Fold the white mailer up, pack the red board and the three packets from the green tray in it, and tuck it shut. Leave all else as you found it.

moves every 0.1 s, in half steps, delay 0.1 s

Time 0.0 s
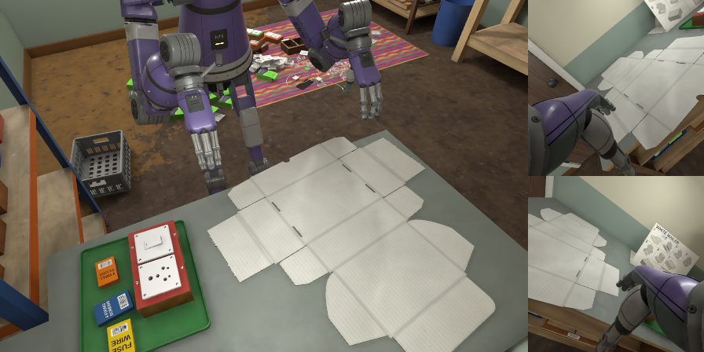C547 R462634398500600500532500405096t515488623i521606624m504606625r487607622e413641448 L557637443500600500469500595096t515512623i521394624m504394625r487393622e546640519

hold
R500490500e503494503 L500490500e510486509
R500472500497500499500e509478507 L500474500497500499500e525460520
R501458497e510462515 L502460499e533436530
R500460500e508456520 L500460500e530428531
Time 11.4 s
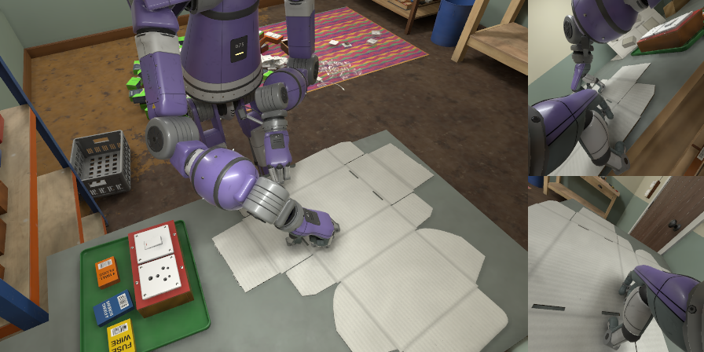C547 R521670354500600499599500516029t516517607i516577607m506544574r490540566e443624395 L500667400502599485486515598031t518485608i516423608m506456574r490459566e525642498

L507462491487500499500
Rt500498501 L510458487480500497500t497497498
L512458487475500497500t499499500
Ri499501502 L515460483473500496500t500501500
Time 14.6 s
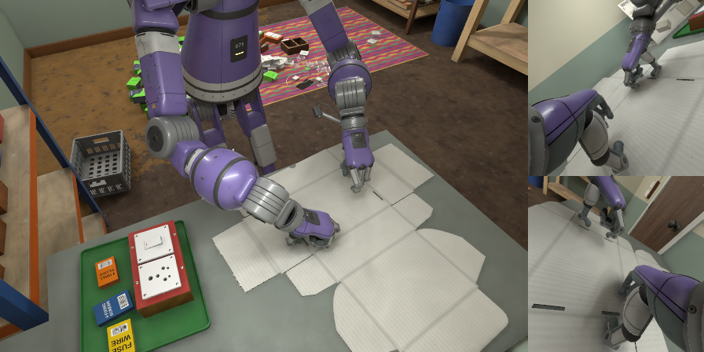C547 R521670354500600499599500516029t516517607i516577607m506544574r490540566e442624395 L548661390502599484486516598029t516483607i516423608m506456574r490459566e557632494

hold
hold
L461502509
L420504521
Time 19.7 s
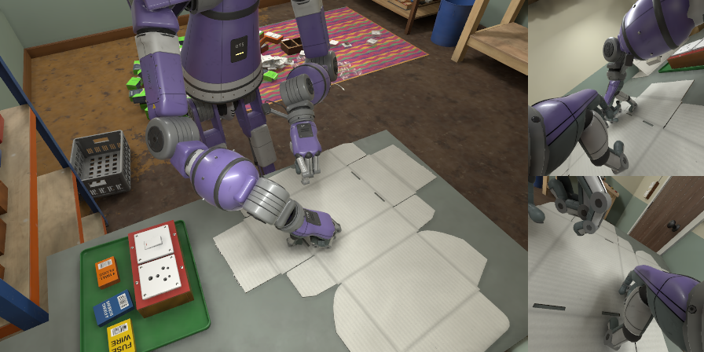C547 R521670354501600499599500515030t515516607i516578608m506544574r490540566e443624395 L521653388505594465488535593029t516484607i516423608m506456574r490459566e545637495

Ri499502502 L585504520514500503500e567470517
L582502511514500503500
Rt502496501i499501502 L578504502516498502500
L566514493518500502500
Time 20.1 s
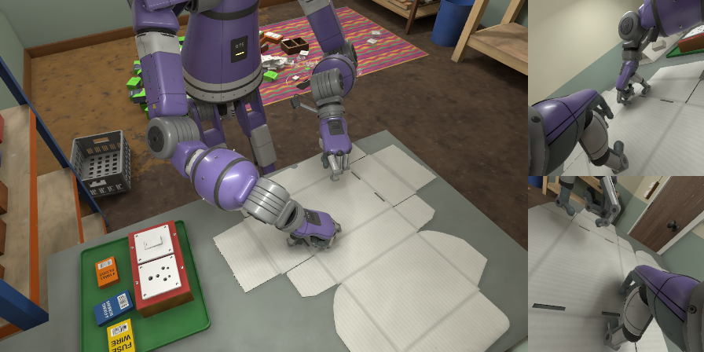C547 R521670354501600499599500515030t515516607i516578608m506544574r490540566e443624395 L539654392503597475487525596029t516484607i516423608m506456574r490459566e558631497

L552520486516500502500
L534522487511500500500
L512520491504500500500
Rt503497501 L503520492
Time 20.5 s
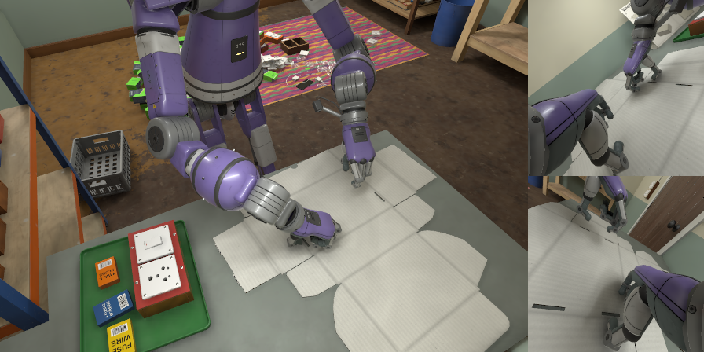C547 R521670354500600499599500515030t515516607i516578608m506544574r490540566e443624395 L548658391502599485487516598029t516484607i516423608m506456574r490459566e562629494

Rt503497500 L502518493
L502512495
L501506497
hold
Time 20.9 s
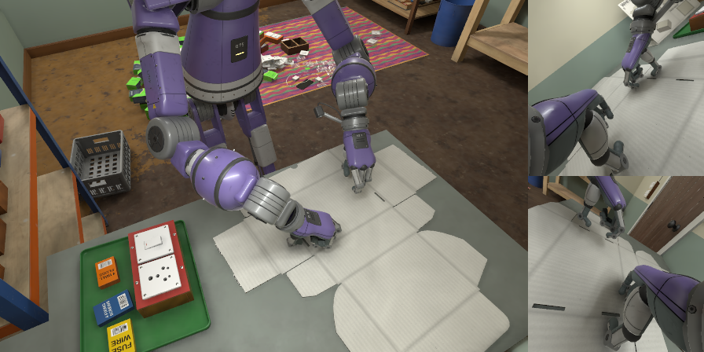C547 R521670354500600499599500516030t516516607i516578608m506544574r490540566e443624395 L549661390502599485487516598029t516484607i516423608m506456574r490459566e561629493

Ri500501501
L504502505
Rt503498500 L521504537
L540506570
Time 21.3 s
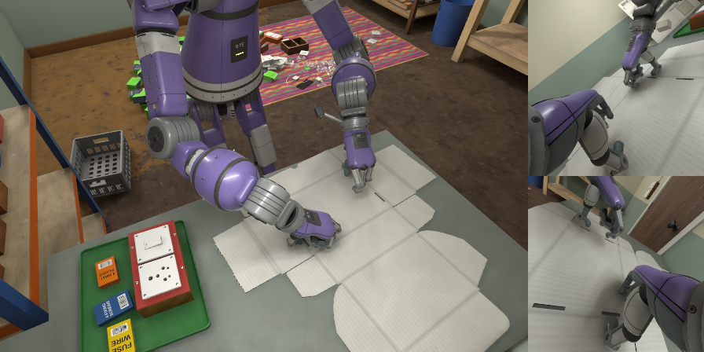C547 R521670354500600499599500516030t516516607i516578608m506544574r490540566e443624395 L549661391502599484487516598029t516484607i516423608m506456574r490459566e561629494

L550506588
L553506591500502500500
Ri499500502 L550506588
L547510587
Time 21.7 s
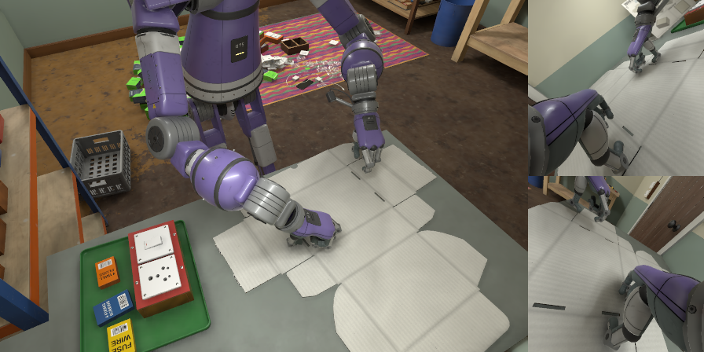C547 R521670354500600499599500516030t516516607i516578607m506544574r490540566e443624395 L561662412502599484488516598029t516484607i516423608m506456574r490459566e569619518

L535526579
Ri500499502 L523540564
L513538538
L504524511
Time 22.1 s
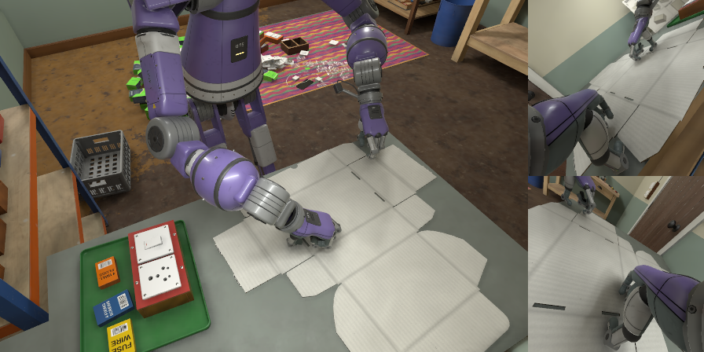C547 R521670354501600499599500516030t516516607i516578608m506544574r490540566e443624395 L566668426502599484488516598029t516484607i516423608m506456574r490459566e571611529

L493512494
L485506489
L482504486
L482502486
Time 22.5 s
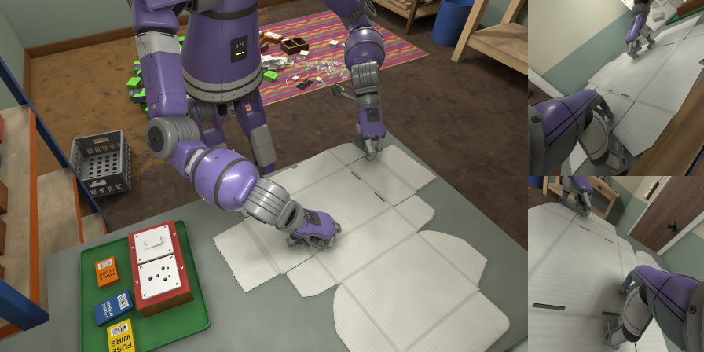C547 R521670354501600499599500516030t516516607i516578608m506544574r490540566e443624395 L565669425502599485488516598030t512484607i516423608m506456574r490459566e570613529

Ri500499501 L486502486t504499500
Rt504498500 L491498488t506499500
L499484496t507499500
R496522506 L496468500498500501500e513482506
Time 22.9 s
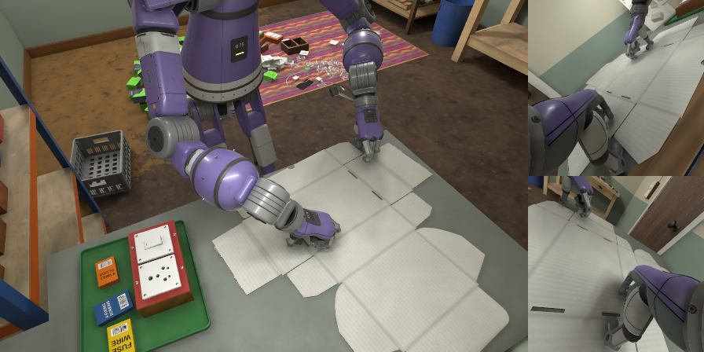C547 R521670354500600499599500516029t515516607i516577607m506544574r490540566e443624395 L563668424502599485488515598030t514484607i516423608m506456574r490459566e570613529

R507492506503508501500 L467472502494500500500t506499499
R521462511503514501500 L433486505487500499500t504499499
R547456520499524498500t501500500 L415494508482498498500t499500500
R564482533499530498500t498501499i500500499 L416496510482500498500t497500500
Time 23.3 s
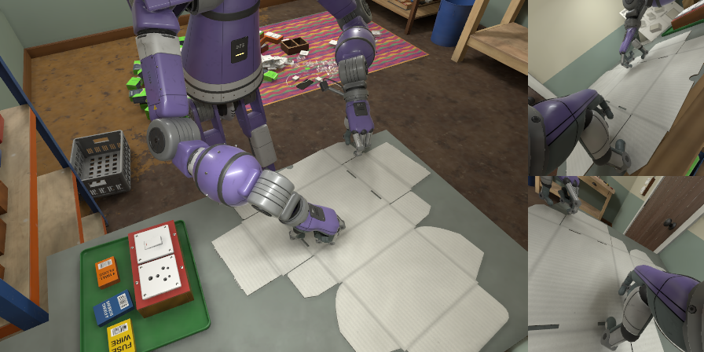C547 R526664356500600499600500506031t519515607i516577609m506544574r490540566e444625395 L552664425503597476488524596029t519483607i516423608m506456574r490459566e563617533

R571510539500532500500t497502500 L416498510484500498500
R563520533500528500500e531508518 L424500508484500498500
R539528523500516500500e514504509 L450500505
R512530508500506500500t499500500 L482500503497500499500
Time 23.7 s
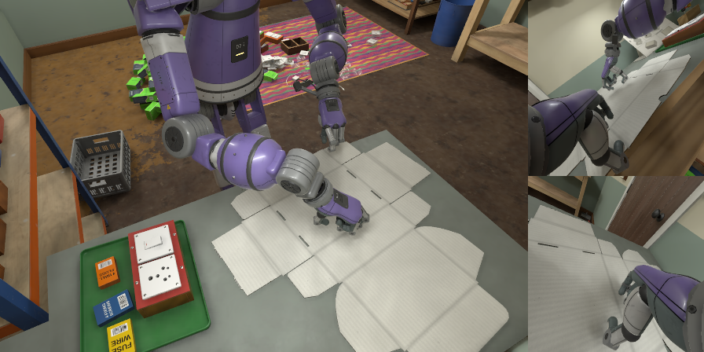C547 R538667362500600500599500488029t517516607i516577608m506544574r490540566e450626399 L537663427504594466488534593029t516483607i516423608m506456574r490459566e551623538

R503534501
R500534500e496500500
R498526501e494498496
Ri500501500
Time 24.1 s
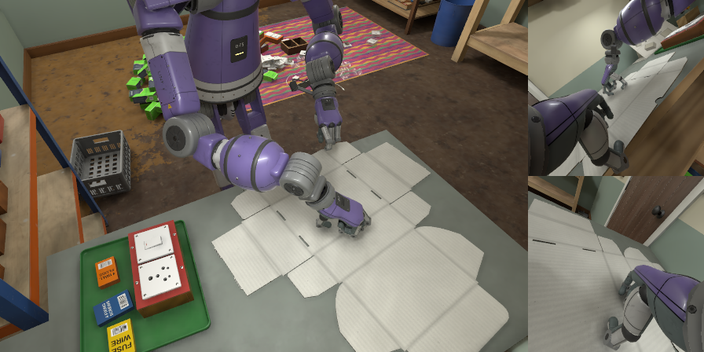C547 R539670363500600499599500486028t516517607i516577607m506544574r490540566e451626399 L536663427504594466489534593029t516483607i516423608m506456574r490459566e548623539

L503504497
Ri500501501
L501502497
L495510493498498501500
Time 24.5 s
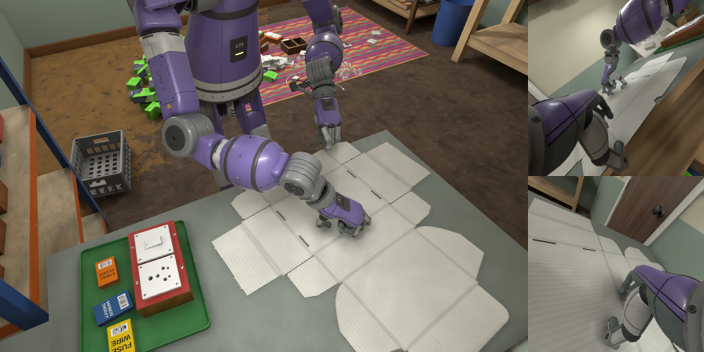C547 R539670362499600499599500486028t516517607i516577607m506544574r490540566e451626399 L536663427504594466489534593029t516483607i516423608m506456574r490459566e548623539

Rt500499500 L489520489498494501500
L486524486498494501500
L486524486497494499500
Ri499502501 L491522488
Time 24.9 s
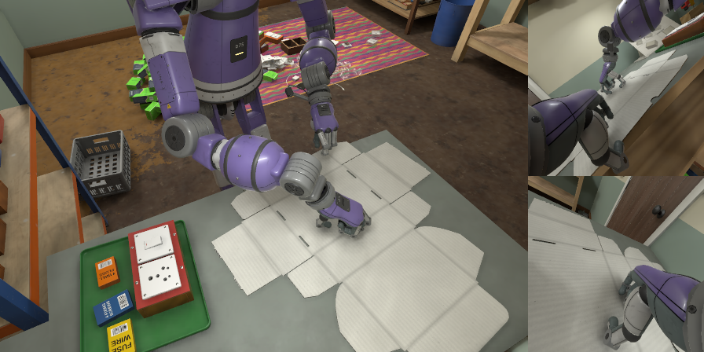C547 R539670362500600499599500486029t516517606i516577607m506544574r490540566e451626399 L534667425505593465485536592029t516483607i516423608m506456574r490459566e543627538

L495520493
L498518494
Ri499502502 L500520494
L506512489
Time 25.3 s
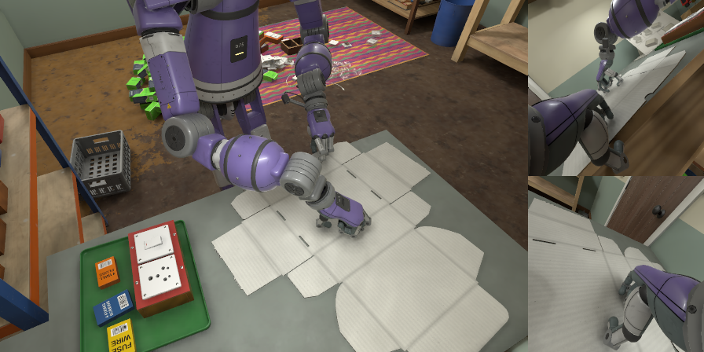C547 R539670362500600499599500486029t516517606i516577607m506544574r490540566e451626399 L532672424506593464484536592029t516483607i516423608m506456574r490459566e537629537

L512504482
L512498487
Ri499503502 L506494493i500499500
L501490497
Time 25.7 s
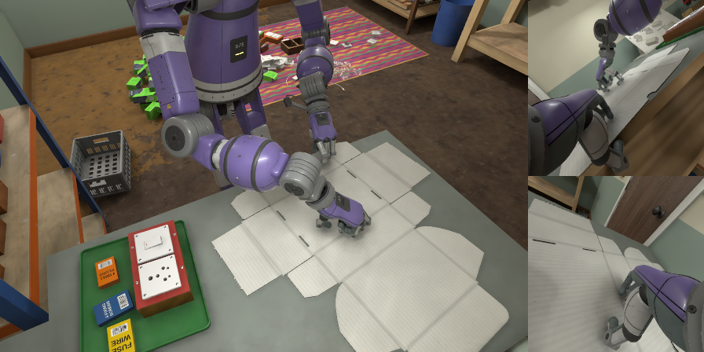C547 R539670362500600499599500486029t516517607i516577607m506544574r490540566e451626399 L534671422506593464484536592029t516483607i516423608m506456574r490459566e539630535

Rt500499501 L499490498
L501486497
Ri499504502 L503482497
L509478490
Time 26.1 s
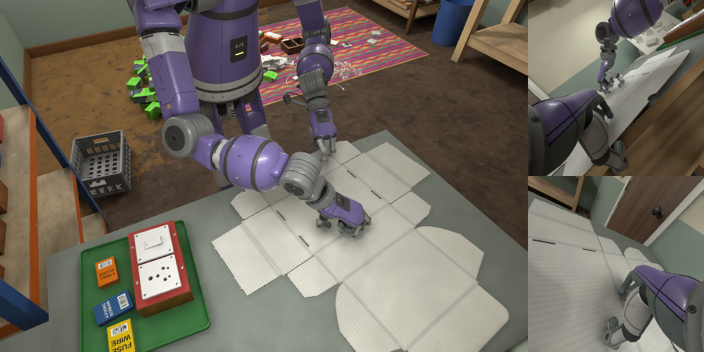C547 R539670362500600499599500486029t516516607i516577607m506544574r490540566e451626399 L533669422506593464484536592030t516484607i516422608m506456574r490459566e539630535

L511480485t499500500
L509488486
Lt499499499
L503498497
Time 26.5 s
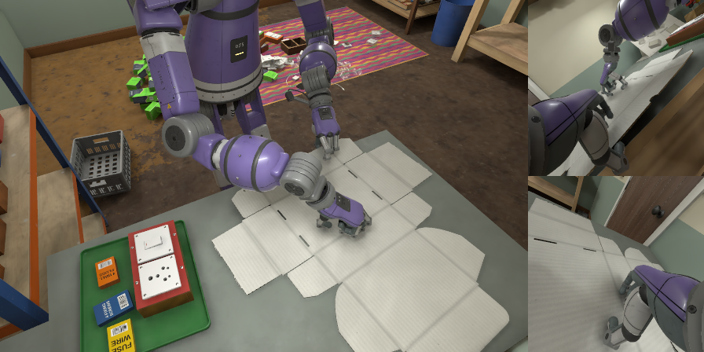C547 R539670362500600499599500486029t516517607i516578608m506544574r490540566e451626399 L535666420506593464484536592031t516485608i516422608m506456574r490459566e541630533

Lt499498499
Rt500498501 L502496495t499498499
Ri500502501 L506484489498502501500
L512468480
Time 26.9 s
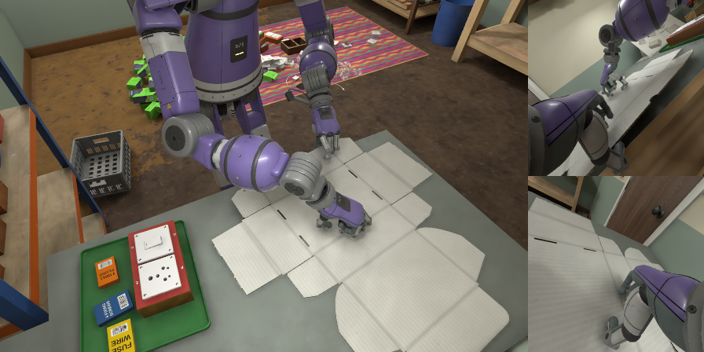C547 R539670362500600499599500486029t516517607i516579608m506544574r490540566e451626399 L535664419506593464485537592030t516484607i516422608m506456574r490459566e542630533

Ri500501500 L515460473496502500500t499498499
Rt501497501 L515460466493500498500
Ri500499499 L513462463493500498500
L512468459496500500500
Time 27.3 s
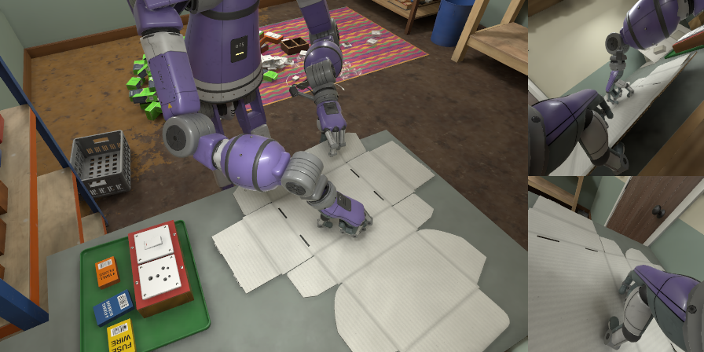C547 R540670362499600499599501486029t515517606i516580608m506544574r490540566e451626399 L538657414507591460486541590030t516484607i516422608m506456574r490459566e546631528

Ri500498500 L513474452500500500500t500498498e526510447
Ri500498500 L514480447507500502500e530508434
Rt502497501i500497500 L517486446514500503500
Rt502497501 L521492449519500503500t500498499
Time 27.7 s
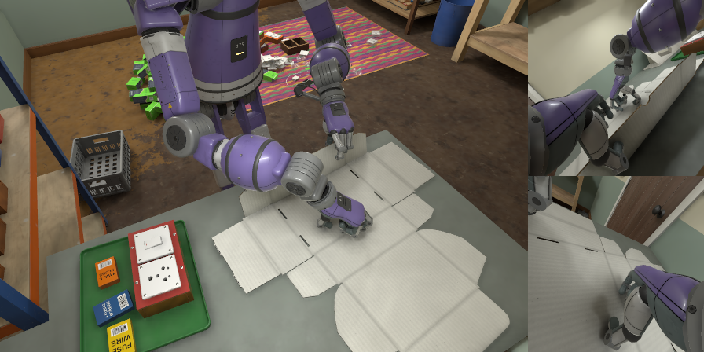C547 R540670362500600499599500486030t515517607i516579608m506544574r490540566e452625399 L540652404506593463485537592029t516483607i516422608m506456574r490459566e551632516

L523502448520500503500
Rt502497501i500497500 L526512445523500504500
L527522444523500504500t499499499
L528530450523500504500
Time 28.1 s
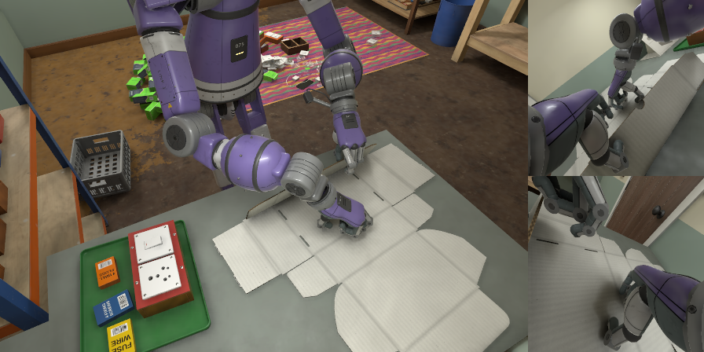C547 R540670362500600499599500486030t515516607i516579607m506544574r490540566e451626399 L544654396504597476484524596028t516483606i516422608m506456574r490459566e555633503

Rt503497501 L518530465
Ri501496500 L510524481
L505524491t499500500
L505526491
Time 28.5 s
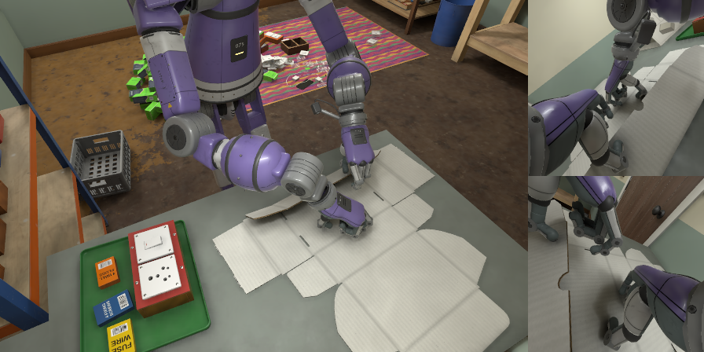C547 R540670362500600499599500486028t515517607i516576607m506544574r490540566e452625399 L547658390502599484484516597028t516482606i516422608m506456574r490459566e556632493

Ri500498500 L505524491t500501500
L504522494t500502500
Ri499500500
Rt504496500i499501500
R494518500502502499500 Lt501502501
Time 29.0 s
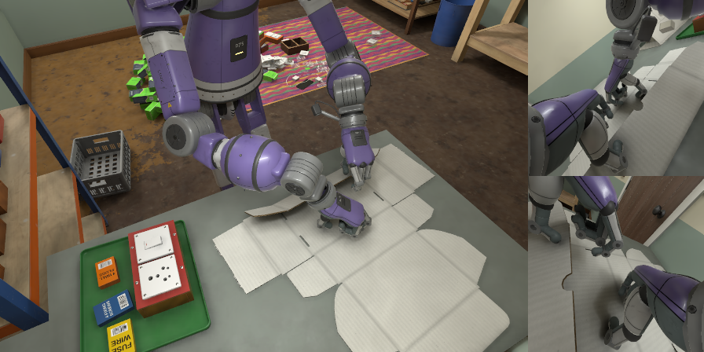C547 R539670362500600499599500486027t515517607i516575607m506544574r490540566e452625399 L547659390502599484484516597028t515482606i516422608m506456574r490459566e556632493

R490482495502514499500t505495501i500502501 Lt501503501
R485442489502530499500i499502501
R479424474500548500500t500499500 L503518497500500500500
R467444466501558502500t497502499i500501500
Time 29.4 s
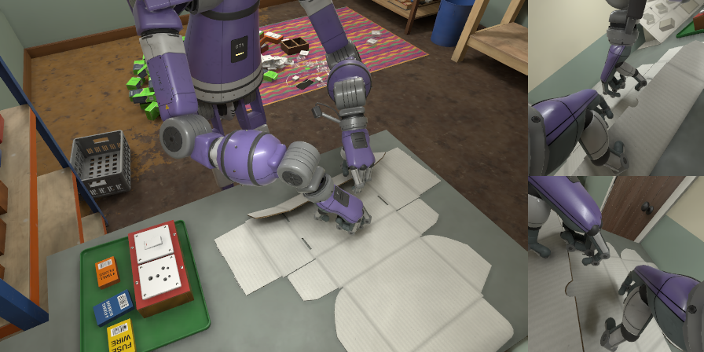C547 R537662361500600500596500472032t519513608i516577608m506544574r490540566e449627399 L548660389502599485484515598030t516484607i516422608m506456574r490459566e556632493

R458462459501568502500t497503499
R455474456503572503500
R455480456503572503500
R455484457503572503500e504496494
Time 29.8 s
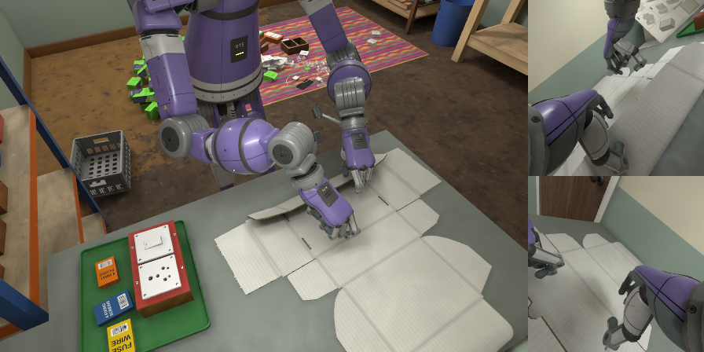C547 R528654352499600502570502429030t517516607i516577608m506544574r490540566e448628401 L548660389502599484484516597031t516485607i516422608m506456574r490459566e556632493

R456490459504572505500e508492488
R455494457504572505500e511488485 Lt500499500
R457500457503574503500e515484483
R458506459505572502500e513480480
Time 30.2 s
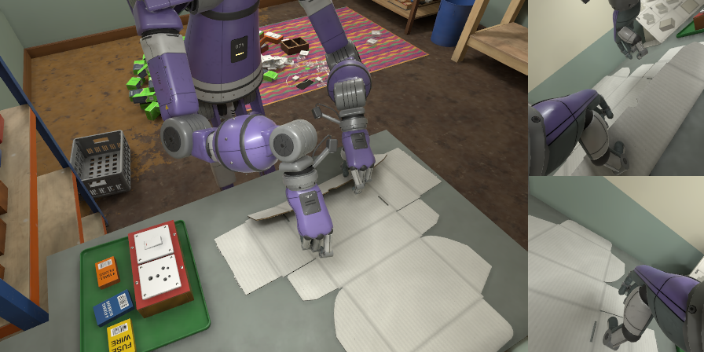C547 R519652344499600506524506403030t516516607i516577608m506544574r490540566e450627399 L548660389502599484484516597030t516484607i516422608m506456574r490459566e556632493

R459514462505572502500e519480482 L500508500
R464526463503572503500e529484491
R479554469503572501500e546488503 Lt499500500
R494572479503568501500
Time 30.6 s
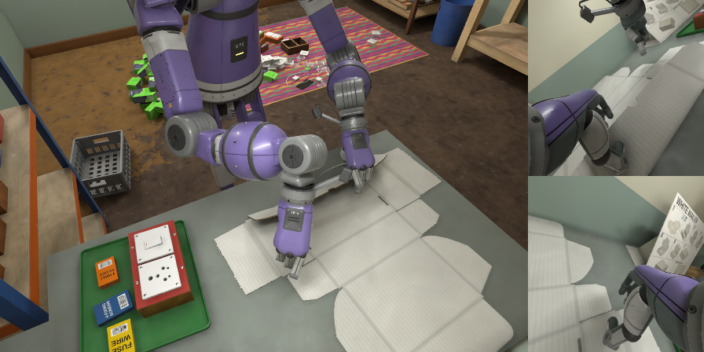C547 R510657335503600509465509407030t516516607i516578608m506544574r490540566e456622396 L548660389503599484484516597030t516484607i516422608m506456574r490459566e556632493

R502554488500544500500
R503520497498514501500
Lt499499499
hold
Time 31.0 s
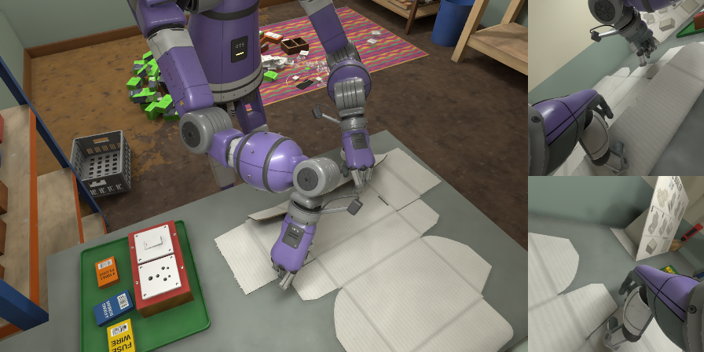C547 R511664333505600508447509416030t516516607i516578608m506544574r490540566e462621397 L548660389502599485484516597030t516484607i516422608m506456574r490459566e556632493

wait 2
R500504500
hold
R500504500
hold
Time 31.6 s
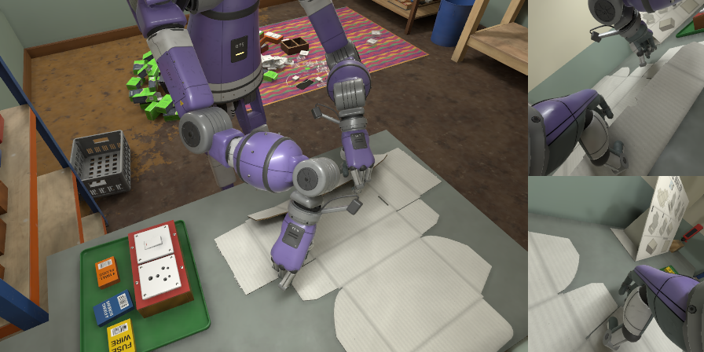C547 R511664334505600508447509416030t516516607i516578608m506544574r490540566e462621397 L548661389502599485484516597029t516483607i516422608m506456574r490459566e556632493

hold
hold
R500510496500502500500 L501512497
R502520493500504500500 L503518497
R503524490500504500500 L503524497t500501500
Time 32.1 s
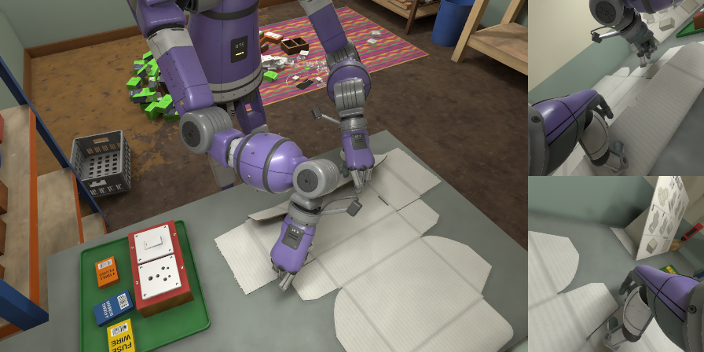C547 R511666333505600508446509416030t516516607i516578608m506544574r490540566e463621398 L548661389502599484484516597029t516483606i516422608m506456574r490459566e556632493

R503522490500504500500 L504528494
R502522493 L504528494
R504522499 L503528497
R512516502
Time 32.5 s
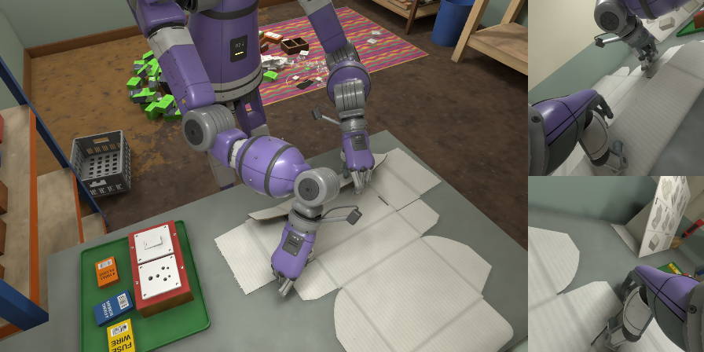C547 R511670332505600507445509417029t516516607i516578608m506544574r490540566e464620398 L548661389502599485484516597029t515483606i516422608m506456574r490459566e555632493

R517508506 Lt501502501
R521506509
R519504510
R518500508
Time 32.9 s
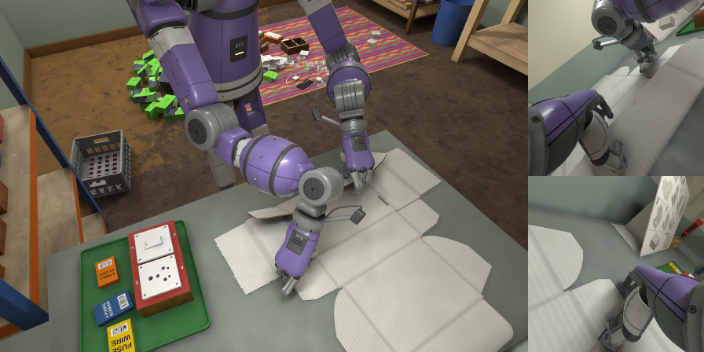C547 R513670334504600506444508418032t516516607i515582607m506544574r490540566e466620398 L548662389503599485484515598028t515483606i516422608m506456574r490459566e555632492

R515494505504500499500i501495501 Lt502503501
R513484501506498498500i501492500
R513474501509496494500i501490499
R513466501512492491500i502488498 Lt502503501
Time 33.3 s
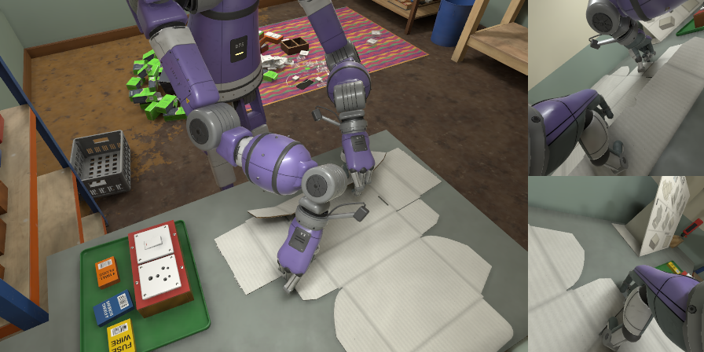C547 R514668334505599509444510418033t516516607i515585609m506544574r490540566e467619398 L548662389503599485484515598029t515483606i516422608m506456574r490459566e555632492

R517464504515488490500i502487497
R520462507519482488500i502485497 L502524499
R524466512521478488500i503484496 Lt503503501
R530468516523474487500i503484496
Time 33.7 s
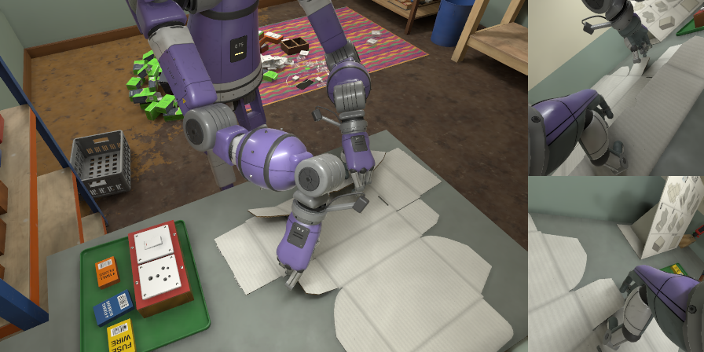C547 R515659335511597522453525415032t516516607i515583608m506544574r490540566e465617395 L548662389503599485484515598030t515484607i516422608m506456574r490459566e556632492

R535474518523472489500i503483496
R539484523522470491500
R539494528519468495500e503486486
R533502528510468498500e492492486
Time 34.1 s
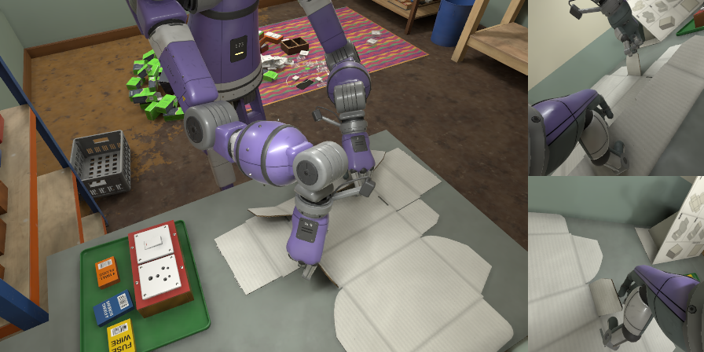C547 R522652340511592537472538412024t516516607i518566602m506544574r490540566e467614392 L548662389502599485484516598030t517484607i516422608m506456574r490459566e555632492

R527500524498466501500i499503504e486498491
R525494525487466501500i499505504e479504495
R522504528483468500500i499506503e473512498
R522510528483470500500i499506502e473512498 Lt500502501
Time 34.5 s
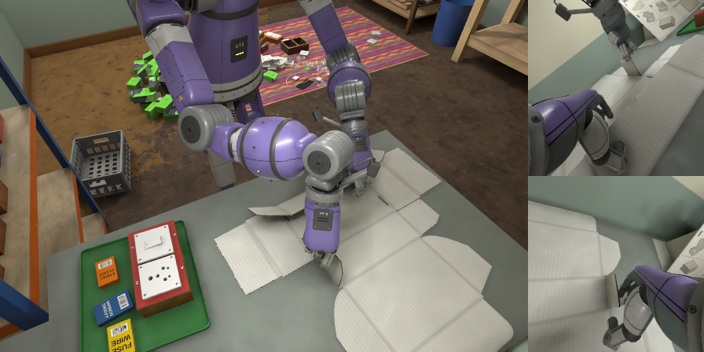C547 R526653345502595531494531405027t516516607i517572608m506544574r490540566e463615391 L548662389502599485484516598030t517484607i516422608m506456574r490459566e555632492

R521514522485470500500i499505501
R521522515485468500500i499504501
R518528512482468498500i499503500
R517532511483470496500i499503500
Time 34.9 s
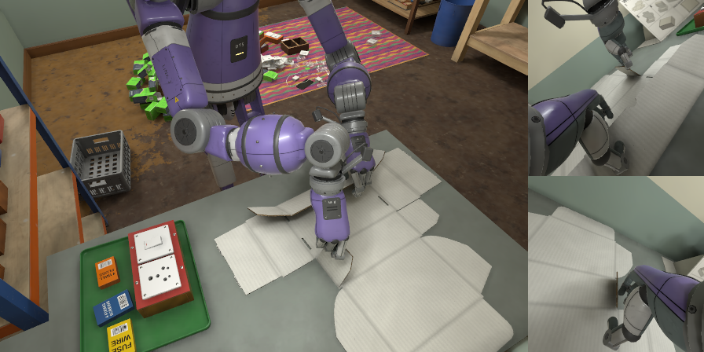C547 R529656349496598520513521403029t516516607i516577609m506544574r490540566e460617392 L548662389502599485484516598030t517484607i516422608m506456574r490459566e555632492

R514536509488472496500 Lt500501501
R509536505490472497500
R506536504492470497500i500500499
R500534500494468496500
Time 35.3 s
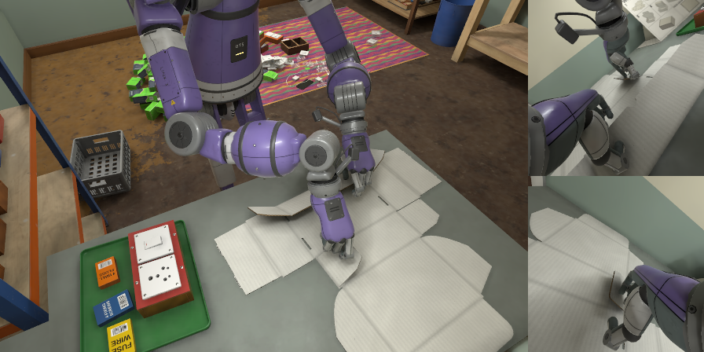C547 R532664350496599509537510408030t516516607i516579608m506544574r490540566e454621394 L548662389502599485484516598030t516484607i516422608m506456574r490459566e555632492

R497530497499468498500 Lt500502501
R497518497500478500500
R499508498i500499500
hold
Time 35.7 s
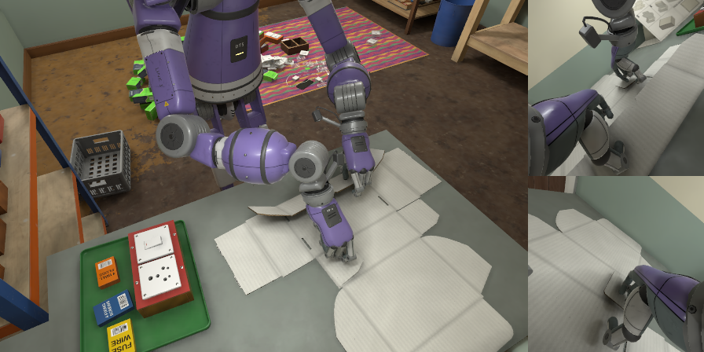C547 R531667350495600507552509415030t516516607i516578607m506544574r490540566e450622393 L548662389502599485484516598030t516484607i516422608m506456574r490459566e555632492

hold
hold
R495460493502486499500 Lt500502501
R488420492502470499500i500499501
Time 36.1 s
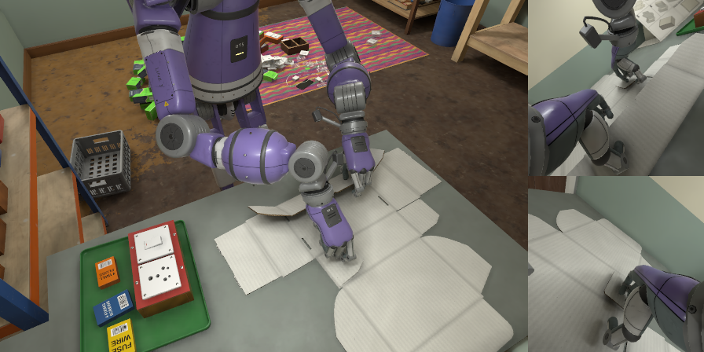C547 R531664350495600507555509417030t516516607i516578607m506544574r490540566e449621392 L548662389502599485484516598030t516484607i516422608m506456574r490459566e555632492

R484404493499462498500
R484416504497462497500
R485446538492470490500
R482476574487476484500 Lt499501500
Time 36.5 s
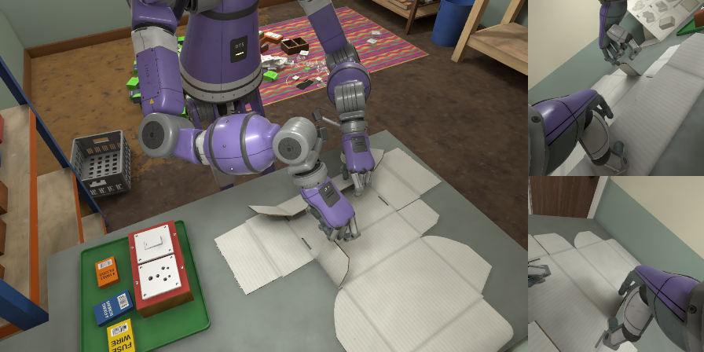C547 R528648351496600503573505431029t516516607i516577608m506544574r490540566e443617387 L548662389502599485484516598030t516484607i516422608m506456574r490459566e555632492

R476502593484480481500i500501499
R477516589484482481500
R484546564490488485500
R493570533494494491500
